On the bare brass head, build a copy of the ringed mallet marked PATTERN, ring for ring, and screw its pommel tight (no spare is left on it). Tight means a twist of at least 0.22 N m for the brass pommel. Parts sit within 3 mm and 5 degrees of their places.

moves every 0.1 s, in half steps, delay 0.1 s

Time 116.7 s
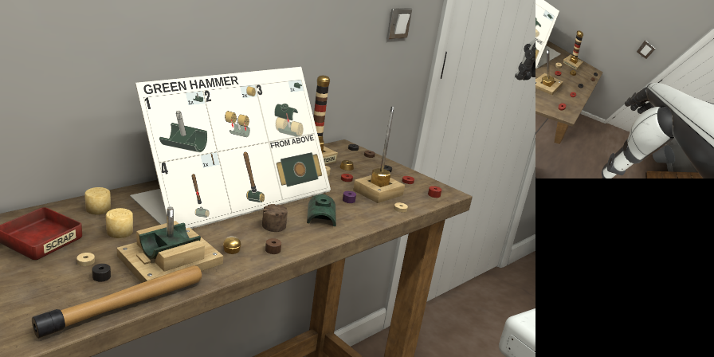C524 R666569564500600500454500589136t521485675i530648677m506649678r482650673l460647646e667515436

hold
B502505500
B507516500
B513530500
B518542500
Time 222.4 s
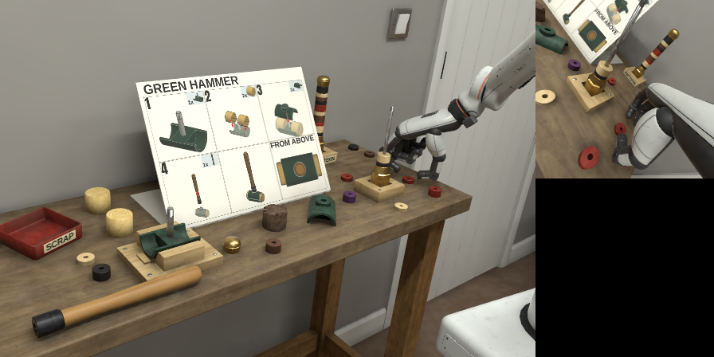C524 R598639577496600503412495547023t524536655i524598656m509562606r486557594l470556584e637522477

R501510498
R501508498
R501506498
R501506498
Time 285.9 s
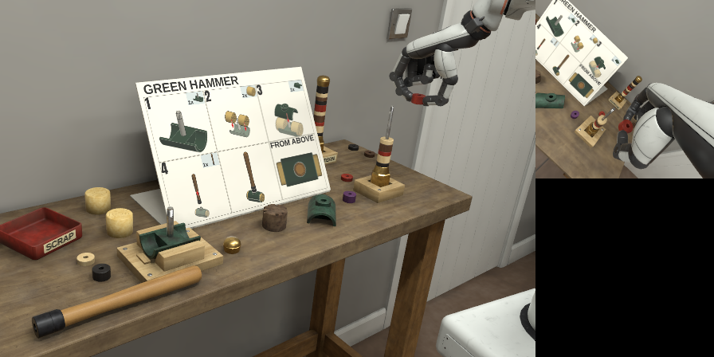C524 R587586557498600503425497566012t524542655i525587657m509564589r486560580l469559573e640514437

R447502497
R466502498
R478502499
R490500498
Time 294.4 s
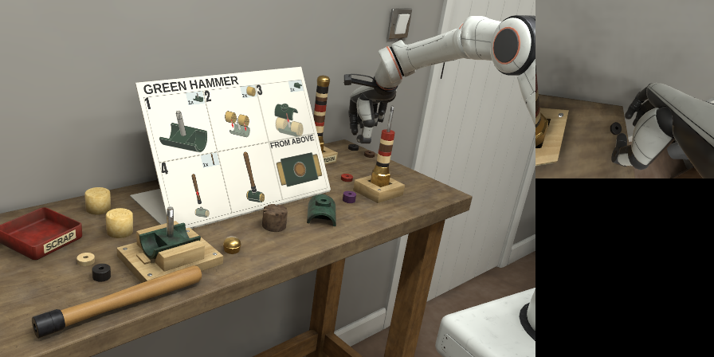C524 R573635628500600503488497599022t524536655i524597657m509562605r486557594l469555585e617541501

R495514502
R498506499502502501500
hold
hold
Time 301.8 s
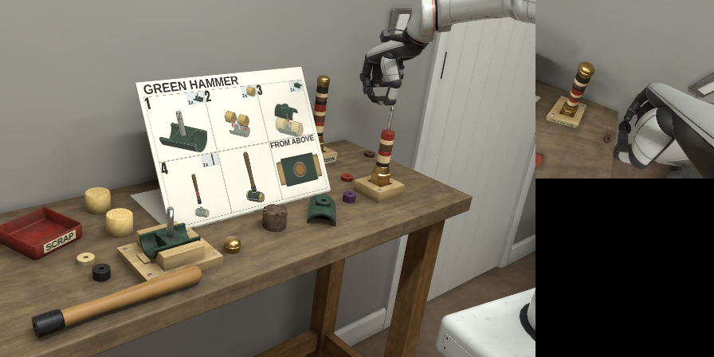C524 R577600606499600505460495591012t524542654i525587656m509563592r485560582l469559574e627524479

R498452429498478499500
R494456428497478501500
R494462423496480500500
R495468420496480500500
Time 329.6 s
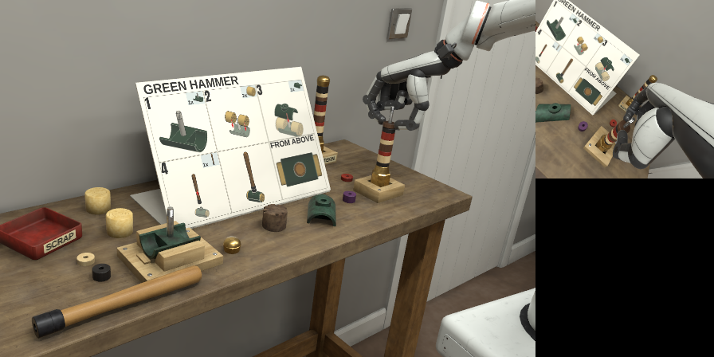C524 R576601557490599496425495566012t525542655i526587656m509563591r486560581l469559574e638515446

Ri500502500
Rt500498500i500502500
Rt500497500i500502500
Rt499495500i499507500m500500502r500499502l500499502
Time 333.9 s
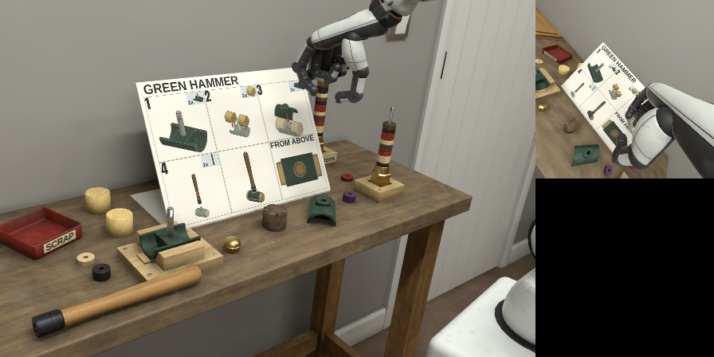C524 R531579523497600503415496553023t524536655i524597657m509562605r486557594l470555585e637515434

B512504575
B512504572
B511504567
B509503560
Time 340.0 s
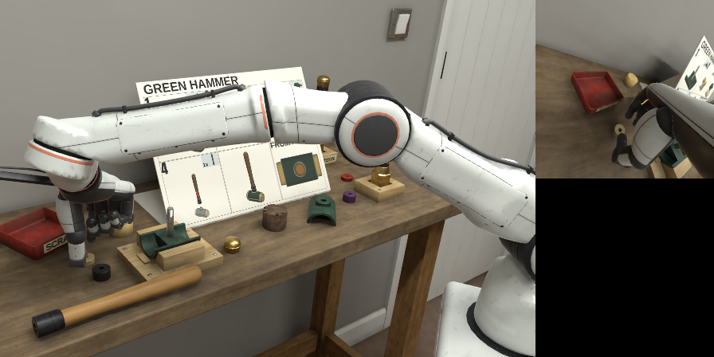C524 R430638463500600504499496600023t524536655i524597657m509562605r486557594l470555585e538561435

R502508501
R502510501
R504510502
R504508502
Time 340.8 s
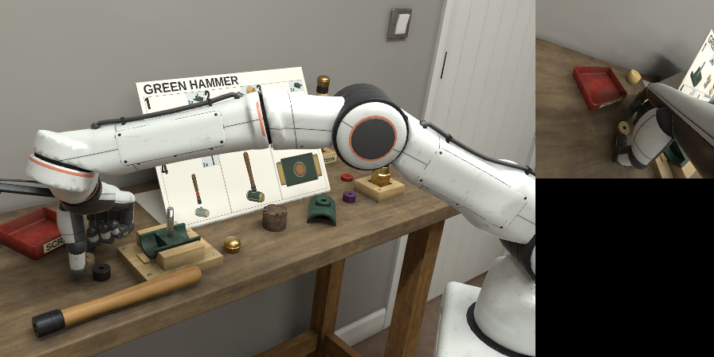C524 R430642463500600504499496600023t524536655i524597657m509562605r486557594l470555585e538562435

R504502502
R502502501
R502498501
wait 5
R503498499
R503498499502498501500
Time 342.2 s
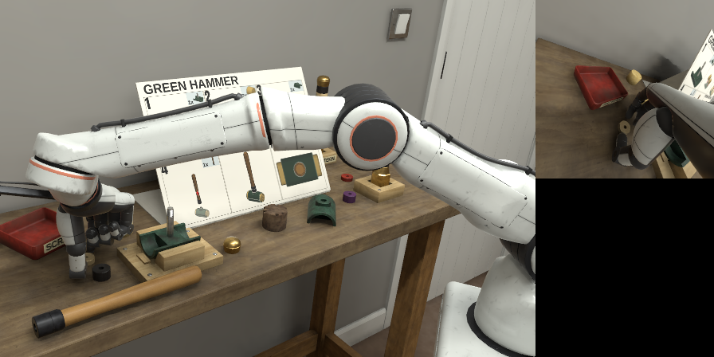C524 R430643463500600505498495600022t524536655i524597657m509562605r486557594l470555585e537562435

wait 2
Rt500503500i500497500
Rt501505500i501495500
Ri501495500
Ri500495500
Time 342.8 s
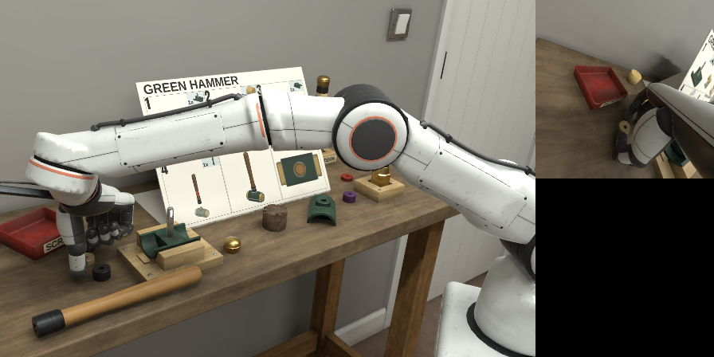C524 R430643463500600505498495600017t524540655i524594657m509562605r486557594l470555585e537562435

Rt500502500i500495500
Ri501495500
Rt500502500i501494500
R502500501t500499500i500499499
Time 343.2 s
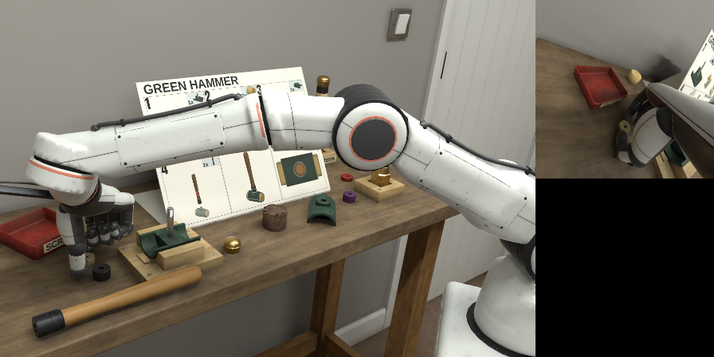C524 R430643463500600505498495600012t525542655i525589657m509562605r486557594l470555585e537562435

R502502501t500502499i500498498m500500497r500500497l500501497
Ri500498498m500499495r500500496l501501496
R504502502t501504499i501496499r500500496
Rm500500495r500500496l501501496
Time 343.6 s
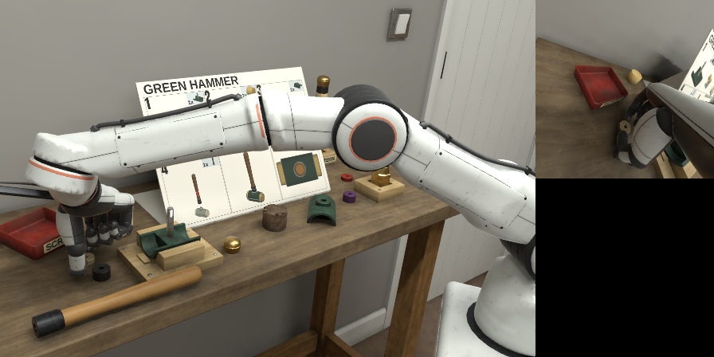C524 R430643463500600505498495600011t524542654i525588656m509561601r486557590l470556582e537562435

R503502503m500500495r500500496
Rm500500496r500501496l500501497
Rm500500496r500501496l500501497
hold
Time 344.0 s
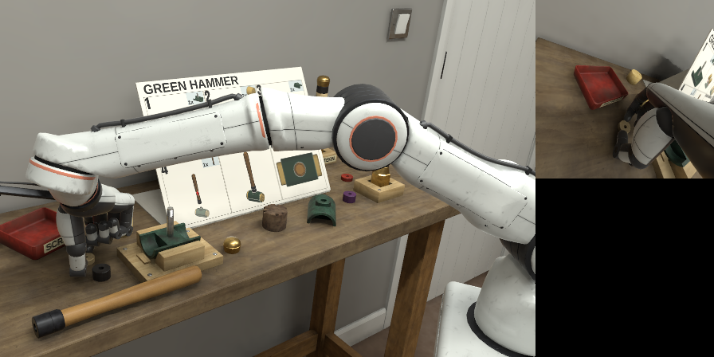C524 R430643463500600504498496600011t525542654i525587656m509561596r486558585l470557577e537562435

Rm500501497r500501497l500501497
hold
Rm500502498r499502498
hold
hold
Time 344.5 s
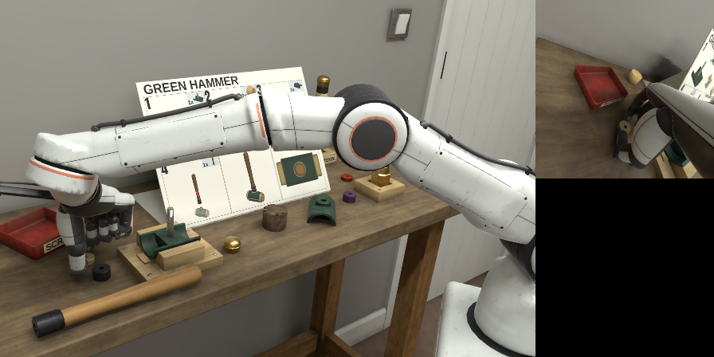C524 R430643463500600504498496600012t525542654i525587656m509563591r486560581l469559574e537562435

hold
R502496501
R504492502
R504486502
R504482502
R502486501
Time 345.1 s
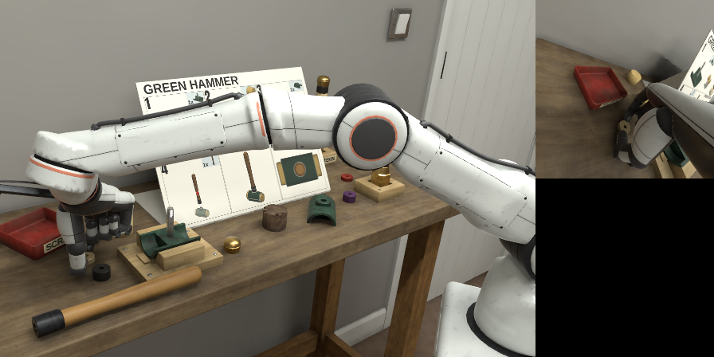C524 R430642463500600505498495600012t525542654i525587657m509564591r485560581l469559574e538562435

hold
hold
hold
hold
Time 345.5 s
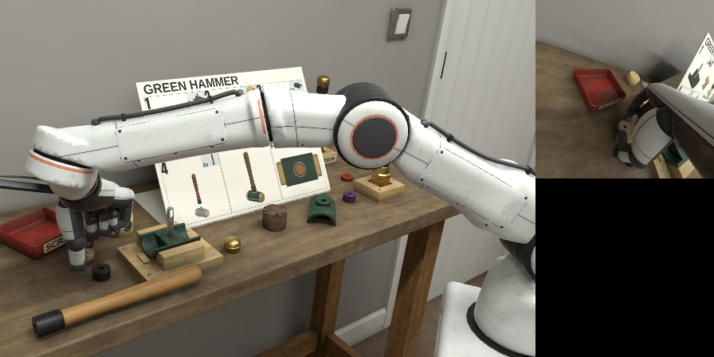C524 R430640463500600505498495600012t525542654i525587657m509564591r485560581l469559574e538561435

R502482501
R504464502
R504444502
R506434501
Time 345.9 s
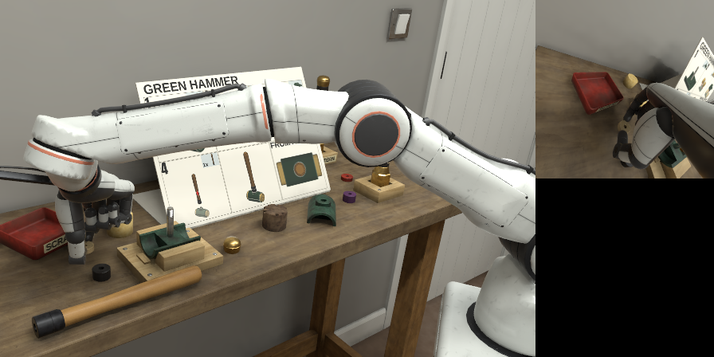C524 R430635463500600505498495600012t525542654i525587657m509564591r485560581l469559574e538560435

R513422501500498500500
R521414502500496500500
R530414506500494500500
R535420511501492498500
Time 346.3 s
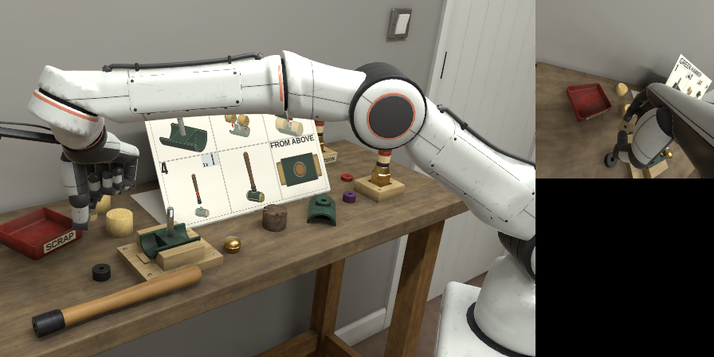C524 R433619463500600505496495600012t525542654i525587657m509564591r485560581l469559574e542554435

R546424520500490500500
R556434526498490499500
R566450533498488499500
R573464538501486498500
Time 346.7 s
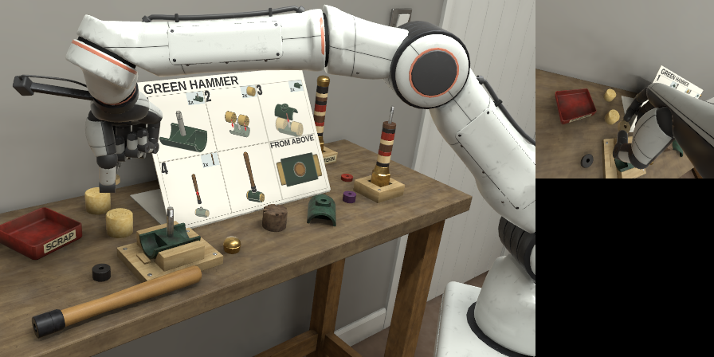C524 R443604468499600504488496599012t525542654i525587657m509564591r485560581l469559574e554540437

R578474542501486498500
R577476544500486500500
R579478545500486500500
R581482545501488498500
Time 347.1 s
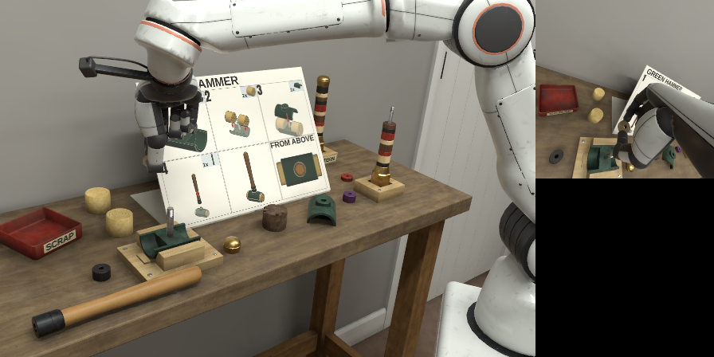C524 R459598476499600504477496597012t525542654i525587657m509564591r485560581l469559574e573526441

R581484545501488498500
R579484545500486500500
R581484545500488500500
R580484543501488498500
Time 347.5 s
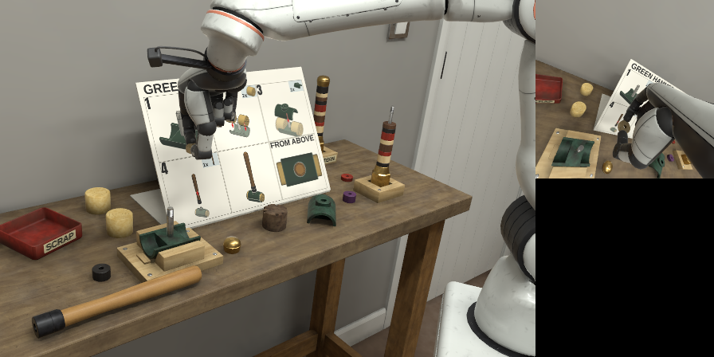C524 R476595486498600504467496594012t525542654i525587657m509564591r485560581l469559574e592518443

R579484545501488498500
R577484544500488500500
R577484544500488500500
R576484546501488498500
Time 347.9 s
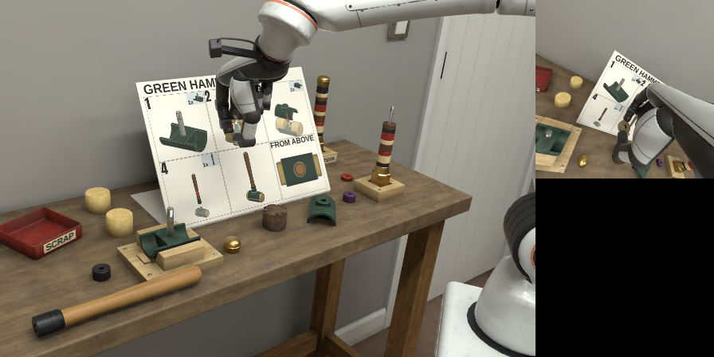C524 R493593496498600504458496590012t525542654i525587657m509564591r485560581l469559574e610515442

R576486546501488498500
R578486547500488500500t502504499i500497499
R578484547502488501500
R576486546503488499500
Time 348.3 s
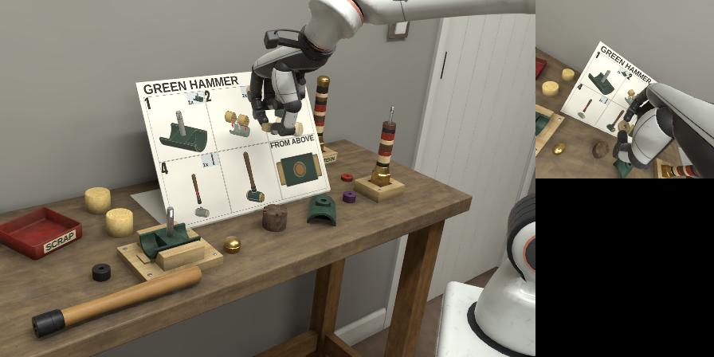C524 R509590506497600503449496586012t526542654i525587657m509564591r485560581l469559574e624515437

R575488548501488498500
R575488548501488498500
R575486548501488498500
R573490549501490498500
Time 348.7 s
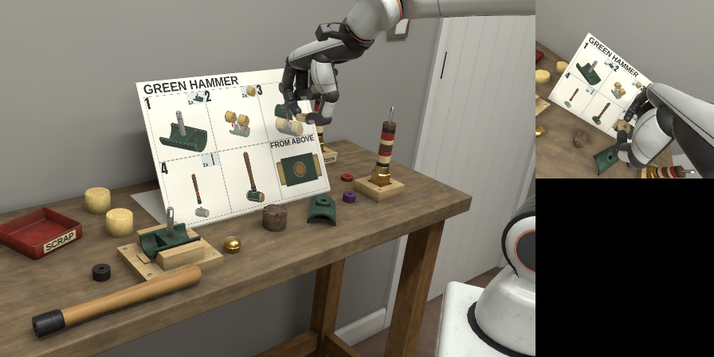C524 R525587516497600504441495580012t526542654i525587657m509564591r485560581l469559574e632517429

R572492550500490500500
R573494549500490500500
R575494549501490498500
R576498552502492496500
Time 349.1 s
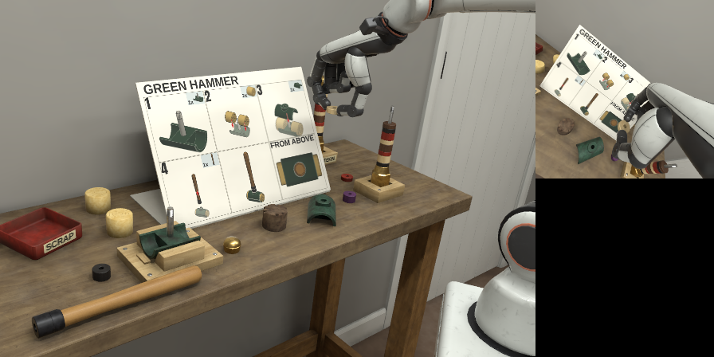C524 R541585527496600503434495575012t526542654i525587657m509564591r485560581l469559574e631518421

R572500555502492496500
R571500557501492498500
R569500558501492498500
R566502559501492498500
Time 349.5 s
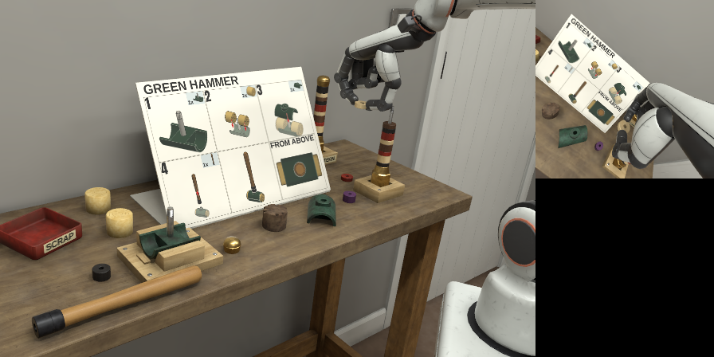C524 R557585539496600503429495571012t526542654i525587657m509564591r485560581l469559574e625517421

R565502561501494498500
R564504560501494498500
R553504553
R544502545501498498500
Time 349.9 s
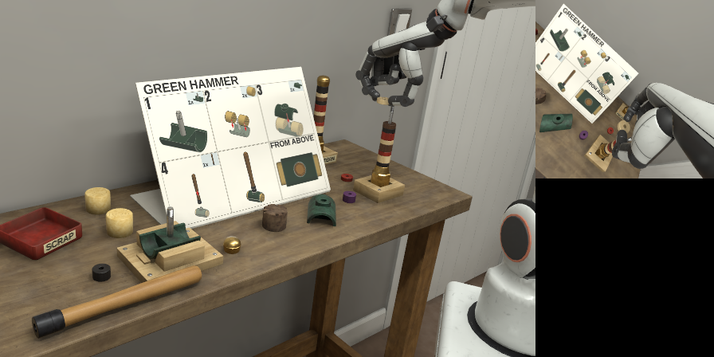C524 R570586552496600503426495567012t526542654i525587657m509564591r485560581l469559574e618515429

R530502530501498498500t499504499
R518502519501498498500
R508500508
R502500501
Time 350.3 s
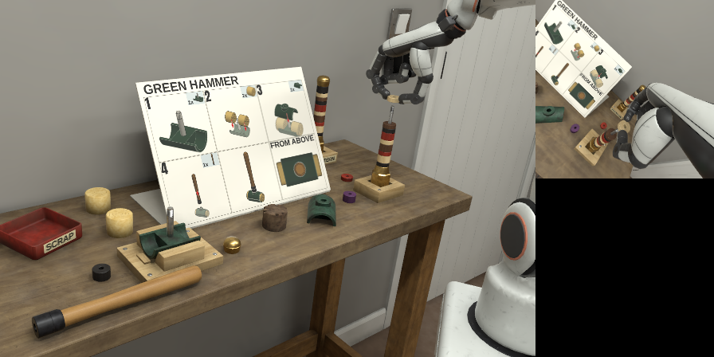C524 R576586558497600503425495565012t525542655i525587657m509564591r485560581l469559574e616515436

hold
hold
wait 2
R496500498
hold
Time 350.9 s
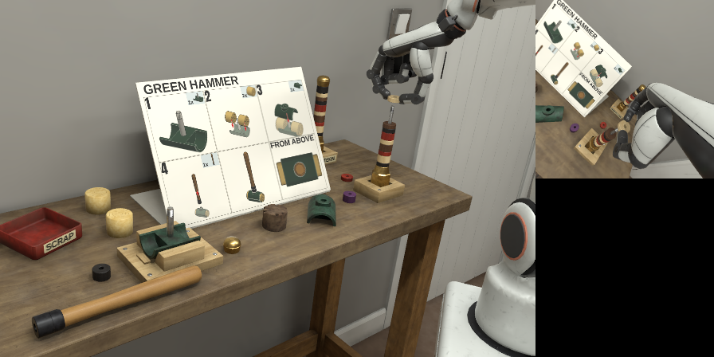C524 R576586558497600503425496566012t525542655i525587657m509564591r485560581l469559574e616515436

hold
hold
R499502497
R500504496
R500506496
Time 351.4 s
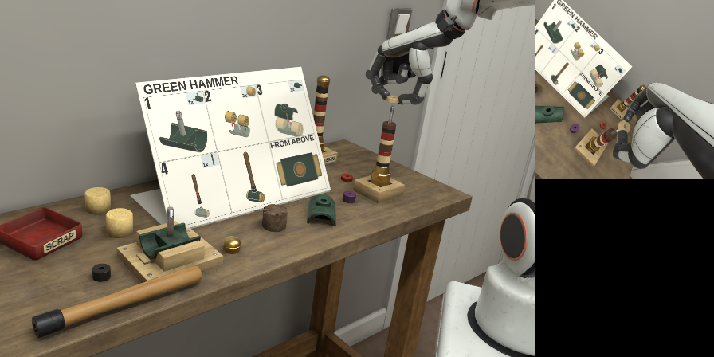C524 R576586558497600503425496566012t525542655i525587657m509564591r485560581l469559574e617515436

R500506496
R499504497499500502500
R501502498
hold
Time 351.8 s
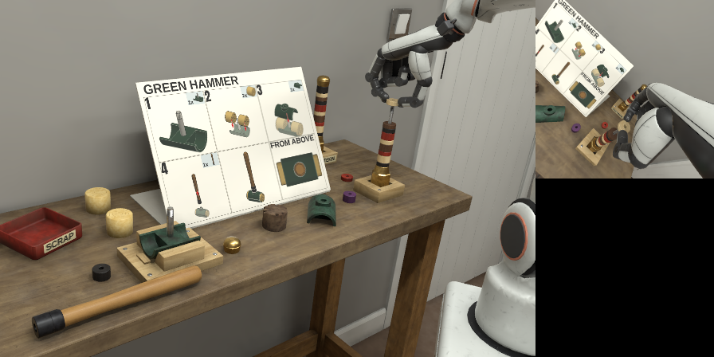C524 R576588557497600503425495566012t525542655i525587657m509564591r485560581l469559574e617515435

R500502500
hold
hold
hold
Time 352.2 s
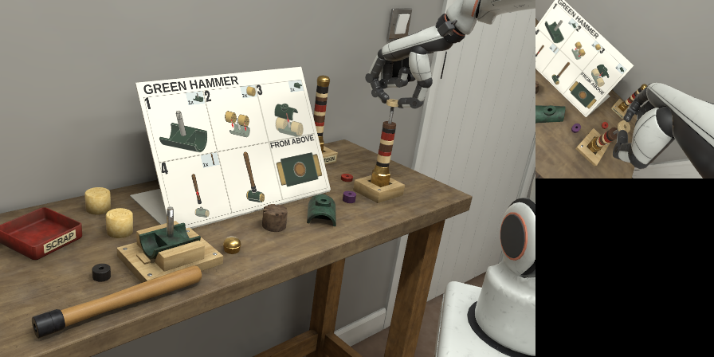C524 R576588557496600503425495566012t525542655i525587657m509564591r485560581l469559574e617515435

hold
R501502498
R501504498
R501504498
R499504497
R498504499
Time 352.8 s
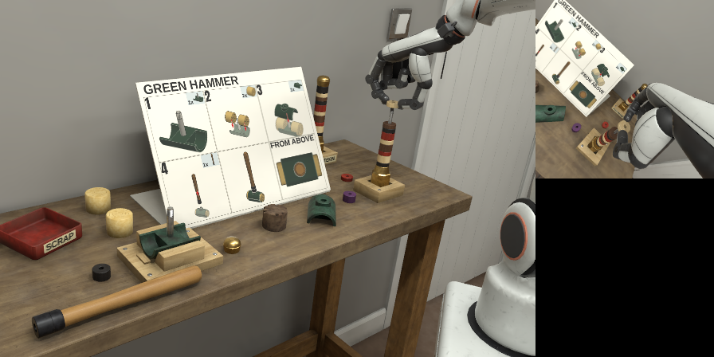C524 R576589557496600503425495566012t525542655i525587657m509564591r485560581l469559574e617515435

R500504500
R500506500
R501508498
R498508499
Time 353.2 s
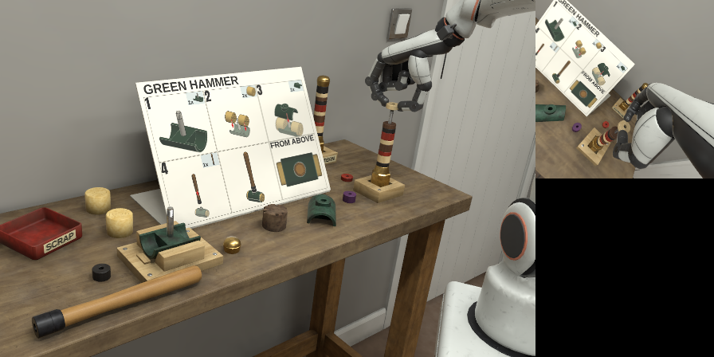C524 R576590557496600503425495566012t525542655i525587657m509564591r485560581l469559574e617515435

R500508500
R500508500
R501508498
hold
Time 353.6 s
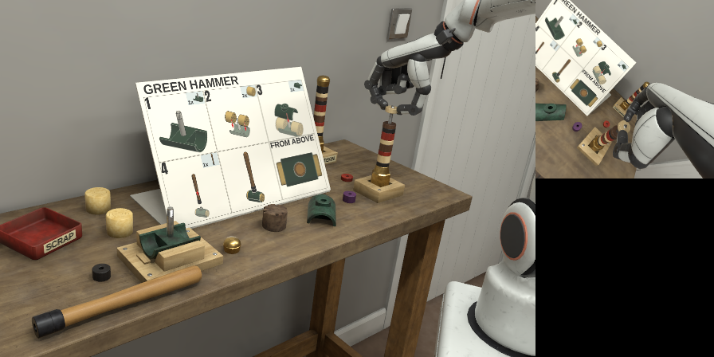C524 R576592557496600503425495566012t525542655i525587657m509564591r485560581l469559574e616515436

hold
hold
R500504500497500501500
R500510500496500505500
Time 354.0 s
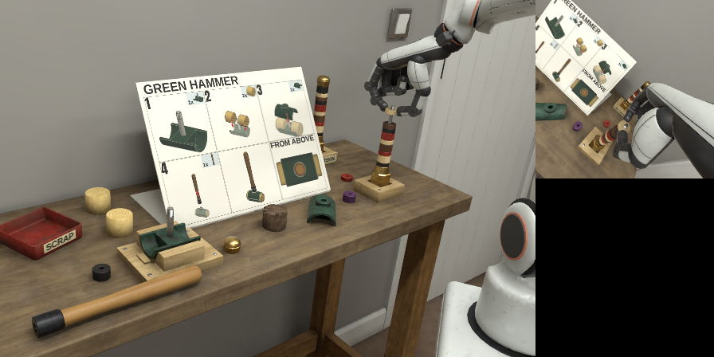C524 R576593557496600503425495566012t525542655i525587657m509564591r485560581l469559574e617515436

R500514500493500506500
R500514500493500506500
R502514501496500505500
R501512498
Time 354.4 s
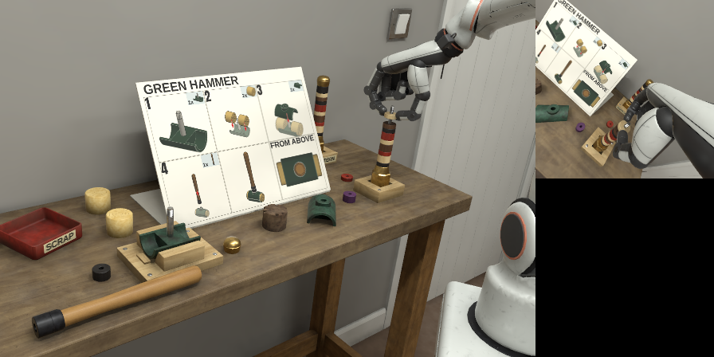C524 R576596557493600498425495566012t525542655i525587657m509564591r485560581l469559574e616514439

R501510498
R500508500
R500504500
hold
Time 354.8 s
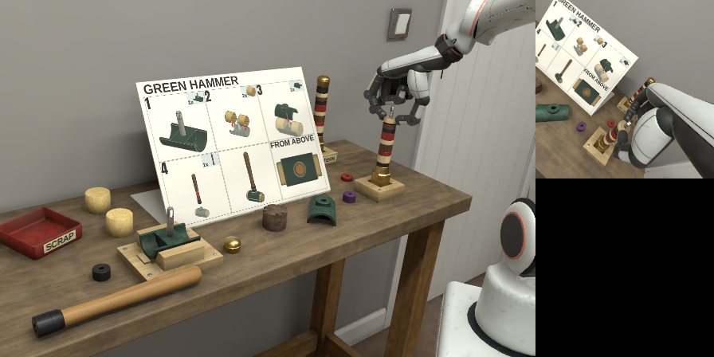C524 R576598557492600498425495566012t525543655i525587657m509564591r485560581l469559574e616514440

R500500500
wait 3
Rt501502499i500498499
Rt500500499i500499500
Rt500499500i500501500
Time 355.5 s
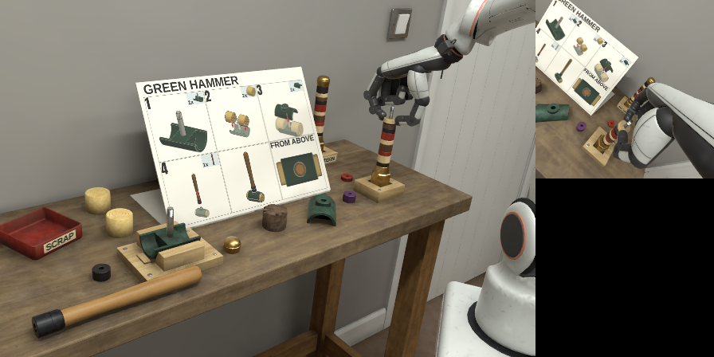C524 R576598557492600498425495566012t525542655i525587657m509564591r485560581l469559574e616514440

Rt500498500i500502500
Rt500498500i500503499
Rt500497500i500503500
Rt499494500i499508500m500499506r500498505l500500503
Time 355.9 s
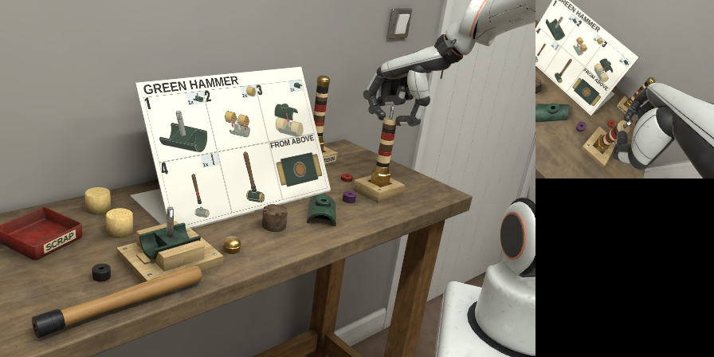C524 R576598557492600498425495566015t525540654i525590657m509564591r485560581l469559574e616514440

Rt499496500m500498510r500499505l500500505
Rm500499510r500499504l501497507
Rm500500507r500500503l501498506
Rm500500504r500500503l500500502
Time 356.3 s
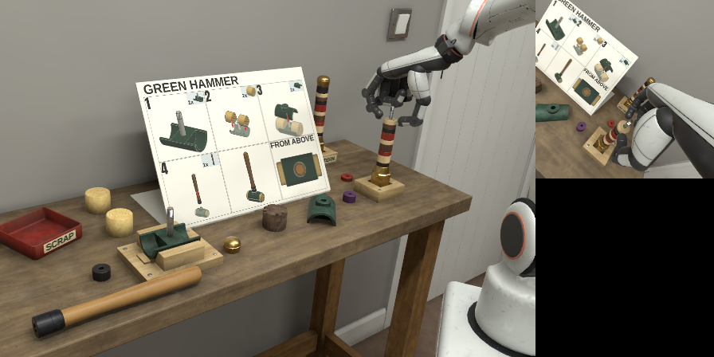C524 R576598557492600498425495566023t524536654i524597657m509562601r486558586l469558579e616514440

Rr500500503l500500502
Rm500500501r500500503
Rr500500503
Rr500500503l501499501
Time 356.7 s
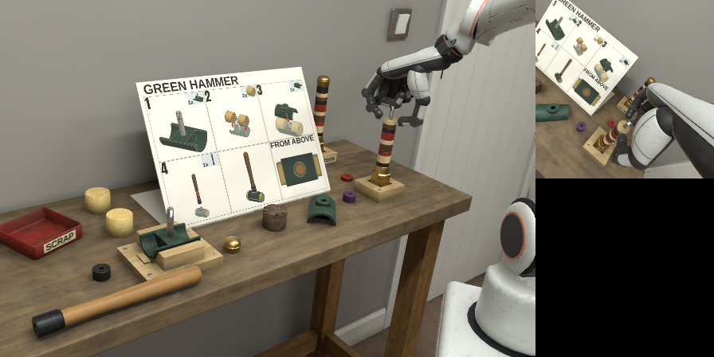C524 R576598557492600498425495566023t524535654i524598657m509562605r486558590l469556583e616514440

Rm500500501r500499502l501499501
hold
R501494498
R501484498
R500472500
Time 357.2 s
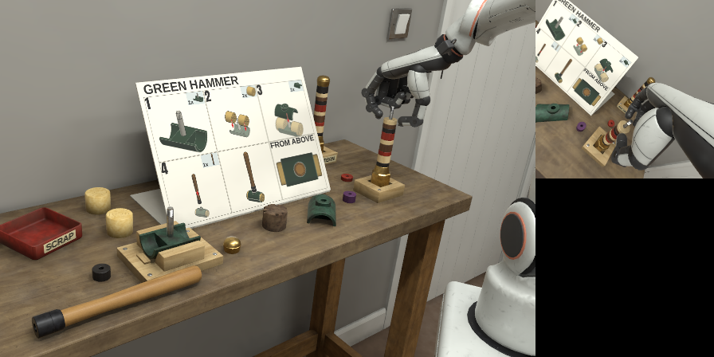C524 R576598557492600498425495566023t524535654i524598657m509562606r486557593l470555584e616514440

R500462500
R502452501
R502442501
R500444500
